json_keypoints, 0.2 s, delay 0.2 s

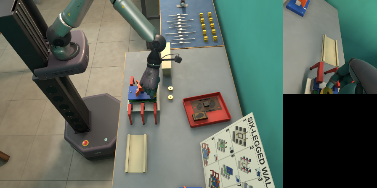R 466 -318 118, -2 -2 -100, -50 -87 3, 9, tips 15 30 124, 16 63 125, 7 45 62, -10 43 56, -22 42 50. Base. Camera 426 -919 972, -2 58 -81, 98 -13 -12
{"arm": {"points": [468.6, -315.0, 238.3, 473.3, -305.0, 117.9, 459.0, -330.1, 118.7], "thumb": [14.8, 30.1, 124.1], "index": [15.7, 63.4, 125.2], "middle": [6.5, 44.6, 62.4], "ring": [-10.1, 43.2, 55.5], "little": [-22.0, 42.0, 50.4]}, "base": [0.0, 0.0, 0.000]}

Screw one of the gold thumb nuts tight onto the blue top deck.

{"arm": {"points": [473.0, -313.5, 237.7, 475.9, -301.4, 117.5, 462.1, -325.6, 118.0], "thumb": [14.8, 29.1, 124.1], "index": [15.4, 64.5, 125.2], "ring": [-10.2, 43.4, 55.4], "little": [-21.6, 42.0, 50.3]}, "base": [0.1, -0.1, 0.000]}
